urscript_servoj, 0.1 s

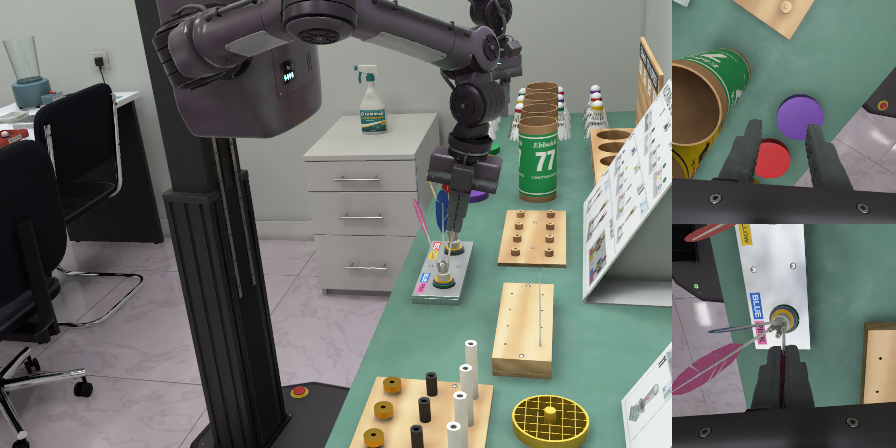R joints 107 21 -121 94 -70 25 62, 452 -106 131, -21 -3 -98, 97 12 -21, 1. L joints 127 63 -126 115 -81 13 84, 425 308 206, 0 0 -100, -81 -59 0, 36. Torso joints 728. Camera 771 -1191 618, -41 83 -38, 91 40 -11
servoj([1.8720, 0.3666, -2.1123, 1.6358, -1.2233, 0.4387, 1.0906]) # right
rq_move(252) # right
servoj([2.2101, 1.1052, -2.1995, 2.0145, -1.4086, 0.2216, 1.4675]) # left
rq_move(172) # left
set_torso([0.728])

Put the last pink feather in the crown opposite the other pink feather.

rq_move(198) # right
